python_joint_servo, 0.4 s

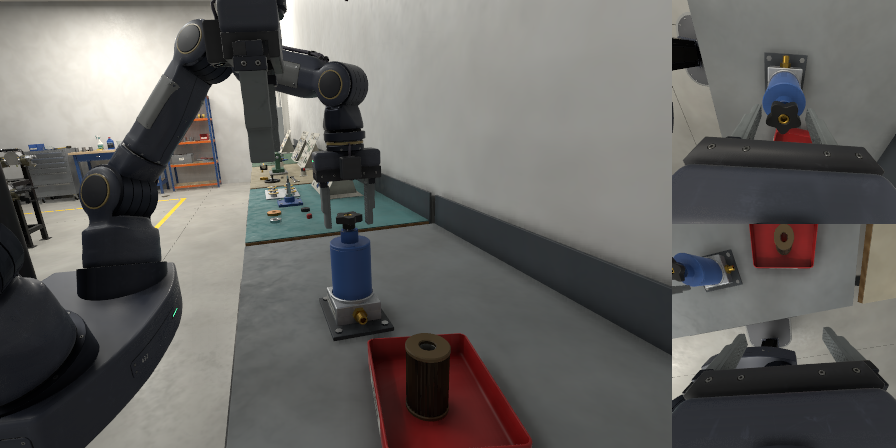R joints -2 9 20 87 -22 92 23, 403 -194 1184, 0 0 -100, 0 -100 0, 110. L joints -20 42 9 76 -25 74 -49, 514 38 1032, 0 0 -100, 100 8 0, 64. Torso joints 530. Base. Camera 435 -580 1205, 9 96 -28, 99 -11 -6
right.servo_j([-0.032, 0.161, 0.356, 1.514, -0.381, 1.614, 0.396])
right.gripper.move(0.110)
left.servo_j([-0.346, 0.725, 0.153, 1.333, -0.428, 1.284, -0.859])
left.gripper.move(0.064)
torso.move(0.530)
base.move(0.000, 0.000, 0.000)

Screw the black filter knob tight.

left.servo_j([-0.460, 0.720, -0.032, 1.336, -0.309, 1.253, -0.077])
